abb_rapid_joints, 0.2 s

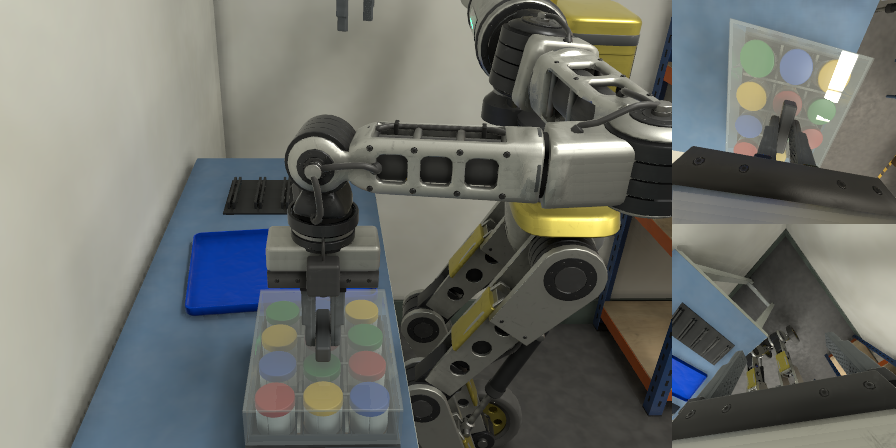R joints 111 73 -82 120 -70 111 -109, 331 -304 267, 0 0 -100, -34 -94 0, 110. L joints 97 106 -100 110 87 -88 -78, 274 518 98, 0 1 -100, -99 -15 0, 15. Torso joints 375. Base. Camera 191 1054 533, 11 -87 -48, -99 -13 1
T_ROB_R: MoveAbsJ [110.5,72.8,-82.0,119.9,-69.9,110.6,-108.7], vmax, fine, tool0;
T_ROB_R: g_MoveTo 110.0;
T_ROB_L: MoveAbsJ [96.9,106.4,-99.5,109.6,86.7,-87.9,-77.8], vmax, fine, tool0;
T_ROB_L: g_MoveTo 15.4;
Set_torso [375.2];
Set_base [0.0,0.0,0.0];

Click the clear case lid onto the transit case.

T_ROB_R: MoveAbsJ [110.5,72.8,-82.0,120.0,-70.0,110.6,-108.7], vmax, fine, tool0;
T_ROB_L: MoveAbsJ [97.1,106.3,-98.4,109.5,87.1,-89.2,-77.7], vmax, fine, tool0;
T_ROB_L: g_MoveTo 0.3;
Set_base [-0.2,0.0,0.0];
